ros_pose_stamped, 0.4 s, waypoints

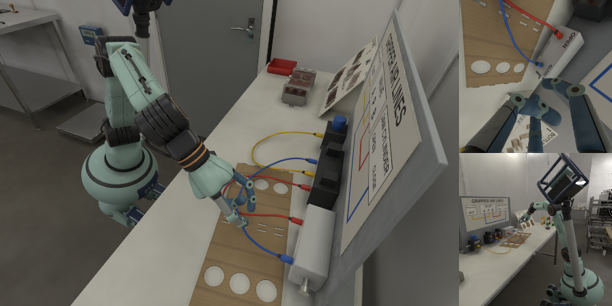R 590 -260 177, 64 -1 -77, 77 0 64, 31, tips 0 28 102, 18 10 147, -18 10 147. Base. Camera 678 -542 618, -29 68 -67, 92 40 1
pose: {position: {x: 0.5900, y: -0.2597, z: 0.1767}, orientation: {x: 0.664, y: 0.665, z: 0.239, w: 0.245}}
gripper: {position: 0.0308}
thumb: {thumb_x: 0.0000, thumb_y: 0.0283, thumb_z: 0.1021}
index: {index_x: 0.0183, index_y: 0.0105, index_z: 0.1466}
middle: {middle_x: -0.0182, middle_y: 0.0099, middle_z: 0.1468}
base: {forward: 0.0000, left: 0.0000, turn_left: 0.000}

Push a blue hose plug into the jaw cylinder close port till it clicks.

pose: {position: {x: 0.5519, y: -0.2596, z: 0.2007}, orientation: {x: 0.665, y: 0.666, z: 0.238, w: 0.242}}
gripper: {position: 0.0307}
thumb: {thumb_x: 0.0000, thumb_y: 0.0284, thumb_z: 0.1021}
index: {index_x: 0.0186, index_y: 0.0103, index_z: 0.1466}
middle: {middle_x: -0.0180, middle_y: 0.0099, middle_z: 0.1469}
base: {forward: 0.0003, left: 0.0000, turn_left: 0.000}
